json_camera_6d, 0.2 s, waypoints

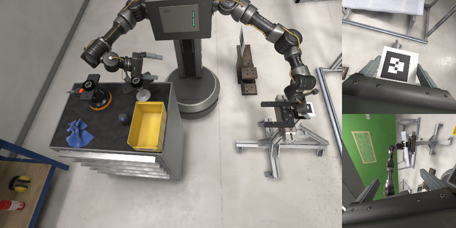R -63 -216 928, 97 7 22, -22 59 78, 110. L 786 -27 1153, 71 39 59, -10 88 -46, 91. Camera 1772, -15 -46 -87
{"right": {"position": [-0.063, -0.216, 0.928], "rotation": [0.073, 0.802, -0.593, -0.217, 0.593, 0.776], "gripper": 0.110}, "left": {"position": [0.786, -0.027, 1.153], "rotation": [0.695, -0.267, -0.667, -0.100, 0.883, -0.459], "gripper": 0.091}}

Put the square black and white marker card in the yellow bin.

{"right": {"position": [-0.063, -0.216, 0.928], "rotation": [0.073, 0.802, -0.593, -0.217, 0.593, 0.776], "gripper": 0.110}, "left": {"position": [0.734, -0.045, 1.105], "rotation": [0.664, -0.173, -0.728, -0.262, 0.858, -0.443], "gripper": 0.081}}
